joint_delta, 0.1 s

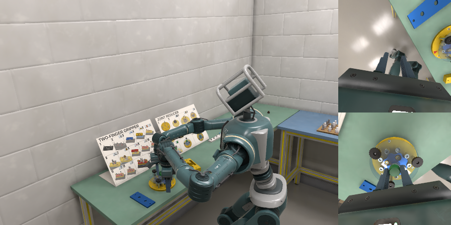R joints 85 -14 -84 56 -99 93 124, 471 138 74, 1 0 -100, -82 -57 0, 29. L joints 119 83 -109 128 98 -95 -114, 327 340 137, 1 0 -100, 36 -93 0, 34. Torso joints 318. Base. Camera -166 1295 861, 42 -85 -31, -91 -42 -6

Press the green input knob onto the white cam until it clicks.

R492497495494499496496490 L500499500497501500499500 B500500500
